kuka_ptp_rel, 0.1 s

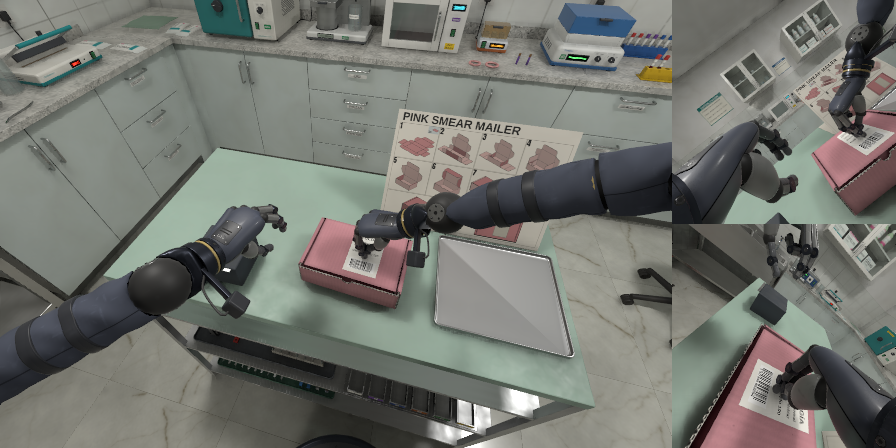R joints 97 32 -134 96 -47 5 136, 531 -65 954, 7 13 -99, 41 90 15, 0, tips 15 55 119, 22 44 122, 5 42 120, -10 43 56, -22 42 51. L joints 22 56 -46 132 6 -39 52, 492 123 1060, 50 -28 -82, -72 40 -57, 28, tips 15 -25 125, 24 -68 126, 6 -69 125, -10 -40 66, -22 -39 59. Torso joints 807. Base. Head 0 49. Camera 125 0 1516, 66 0 -75, 0 -100 0

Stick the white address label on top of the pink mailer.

R: PTP_REL {A1 1.26, A2 -0.05, A3 -0.66, A4 0.79, A5 0.34, A6 -0.16, A7 0.42}
L: PTP_REL {A1 -0.19, A2 0.12, A3 0.12, A4 0.26, A5 -0.17, A6 -0.06, A7 0.12}
